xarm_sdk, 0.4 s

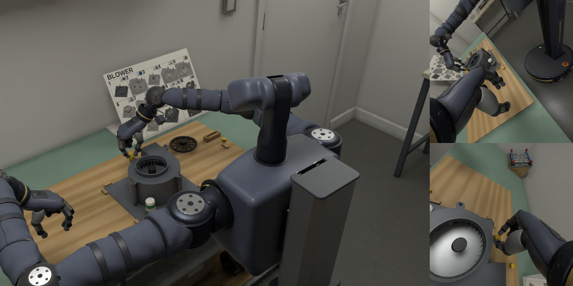R 610 85 135, 0 0 -100, 27 96 0, 3, tips 15 33 124, 16 59 125, 6 44 71, -10 40 63, -21 39 57. L 371 443 186, 0 0 -100, 3 100 0, 40, tips 15 -19 124, 24 -74 125, 6 -75 125, -10 -41 66, -22 -39 60. Base. Camera -538 649 1050, 64 -52 -57, -62 -79 2
right.set_servo_cartesian([609.6, 84.7, 135.1, 180.0, 0.0, 164.1])
right.set_gripper_position(28)
right.move_thumb(15.0, 33.4, 123.5)
right.move_index(15.7, 59.2, 125.0)
right.move_middle(6.2, 44.0, 71.1)
right.move_ring(-9.8, 40.4, 63.2)
right.move_little(-21.4, 39.5, 57.1)
left.set_servo_cartesian([370.7, 443.3, 186.0, -179.9, 0.1, 178.1])
left.set_gripper_position(353)
left.move_thumb(14.9, -19.4, 124.3)
left.move_index(23.5, -74.0, 125.2)
left.move_middle(6.4, -74.6, 125.3)
left.move_ring(-9.9, -40.5, 65.7)
left.move_little(-21.6, -38.8, 59.7)
base.move(0.0, 0.0, 0.0)

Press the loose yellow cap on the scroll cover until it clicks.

right.set_servo_cartesian([609.3, 84.0, 126.9, 180.2, -0.1, 164.0])
right.set_gripper_position(4)
right.move_thumb(16.0, 39.0, 122.1)
right.move_index(15.9, 54.1, 123.5)
right.move_middle(6.1, 43.8, 70.6)
right.move_ring(-9.8, 40.4, 62.5)
right.move_little(-21.2, 39.5, 57.0)
left.set_servo_cartesian([371.5, 443.5, 185.8, -179.9, 0.1, 178.1])
left.move_thumb(15.0, -19.5, 124.3)
left.move_index(23.5, -74.1, 125.2)
left.move_middle(6.4, -75.0, 125.3)
left.move_ring(-10.0, -40.9, 65.2)
left.move_little(-21.3, -38.8, 59.8)
